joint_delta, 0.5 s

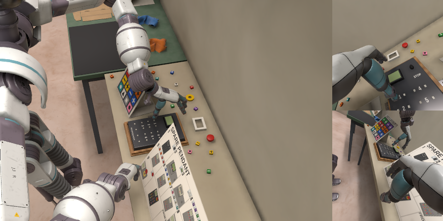R joints 31 90 -74 133 49 -16 3, 310 -293 877, 4 5 -100, 58 81 6, 70, tips 21 13 153, 30 103 155, 6 104 155. L joints 87 34 -118 117 25 -72 108, 567 46 876, 3 0 -100, -100 -4 -3, 119, tips 21 14 152, 30 -128 154, 6 -131 155. Torso joints 569. Base. Camera 275 -1005 2094, 17 65 -74, 97 -24 1

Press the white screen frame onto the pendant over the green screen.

R500500500499503500497500t500500500i500500500m500500500 L527488504462539542463480t500484501i500511501m500511500
